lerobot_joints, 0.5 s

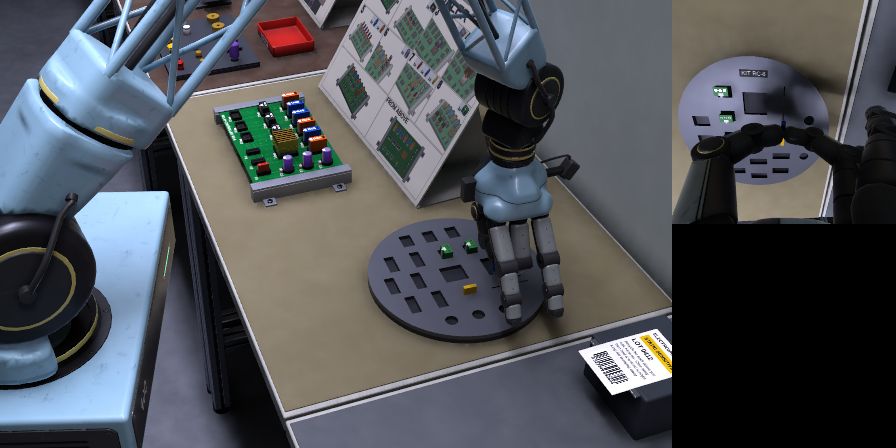R joints -27 41 5 109 -10 31 114, 605 311 61, 1 -3 -100, 25 -97 4, 0, tips 0 -13 158, 30 110 168, 0 9 160, -30 111 167. Torso joints 581. Camera 346 -684 919, 2 79 -62, 100 -3 0
{"j1.pos": -26.8, "j2.pos": 40.6, "j3.pos": 4.8, "j4.pos": 108.9, "j5.pos": -9.9, "j6.pos": 31.3, "j7.pos": 114.4, "grip.pos": 0, "thumb_x.pos": 0.0, "thumb_y.pos": -12.8, "thumb_z.pos": 157.7, "index_x.pos": 30.3, "index_y.pos": 110.5, "index_z.pos": 168.2, "middle_x.pos": 0.0, "middle_y.pos": 9.4, "middle_z.pos": 159.6, "ring_x.pos": -30.3, "ring_y.pos": 110.8, "ring_z.pos": 167.3, "t1.pos": 580.6}

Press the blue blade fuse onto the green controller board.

{"j1.pos": -26.8, "j2.pos": 40.5, "j3.pos": 4.8, "j4.pos": 108.8, "j5.pos": -9.9, "j6.pos": 31.6, "j7.pos": 114.4, "grip.pos": 0, "thumb_x.pos": 0.0, "thumb_y.pos": -9.0, "thumb_z.pos": 155.6, "index_x.pos": 30.3, "index_y.pos": 98.7, "index_z.pos": 175.0, "middle_x.pos": 0.0, "middle_y.pos": 4.0, "middle_z.pos": 156.6, "ring_x.pos": -30.3, "ring_y.pos": 95.7, "ring_z.pos": 175.5, "t1.pos": 580.6}
